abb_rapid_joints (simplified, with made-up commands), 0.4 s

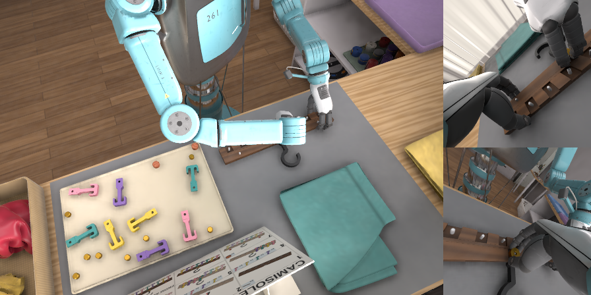R joints 56 25 -65 75 91 -78 -82, 434 -90 28, -1 -1 -100, -51 86 0, 15, tips 11 31 124, 24 58 124, 5 63 125. L joints 28 13 -41 96 14 -68 16, 489 45 17, 0 0 -100, -88 47 0, 50, tips 14 -15 124, 21 -79 125, 4 -80 126. Torso joints 321. Base. Camera 651 -587 880, -34 35 -87, 77 63 -5
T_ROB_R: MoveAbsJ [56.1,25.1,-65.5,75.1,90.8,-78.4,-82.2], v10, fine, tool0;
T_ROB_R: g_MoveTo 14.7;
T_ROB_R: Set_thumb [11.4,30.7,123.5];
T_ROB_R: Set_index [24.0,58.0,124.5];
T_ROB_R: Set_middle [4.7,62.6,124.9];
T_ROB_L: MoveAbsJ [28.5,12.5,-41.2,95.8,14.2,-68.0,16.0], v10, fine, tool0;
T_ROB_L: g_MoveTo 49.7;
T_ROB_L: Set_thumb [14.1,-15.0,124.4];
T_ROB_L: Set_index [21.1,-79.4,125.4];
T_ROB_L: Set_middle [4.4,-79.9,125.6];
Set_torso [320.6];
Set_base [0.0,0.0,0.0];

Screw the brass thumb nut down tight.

T_ROB_R: MoveAbsJ [56.2,25.2,-65.5,75.3,91.0,-79.1,-83.5], v10, fine, tool0;
T_ROB_R: g_MoveTo 16.8;
T_ROB_R: Set_thumb [11.5,29.7,123.5];
T_ROB_R: Set_index [24.0,59.1,124.5];
T_ROB_R: Set_middle [4.5,63.7,124.9];
T_ROB_L: MoveAbsJ [28.5,12.5,-41.4,96.0,14.7,-68.0,15.7], v10, fine, tool0;
T_ROB_L: g_MoveTo 34.2;
T_ROB_L: Set_thumb [16.3,-48.9,115.4];
T_ROB_L: Set_index [20.4,-55.5,120.3];
T_ROB_L: Set_middle [4.3,-68.5,123.2];
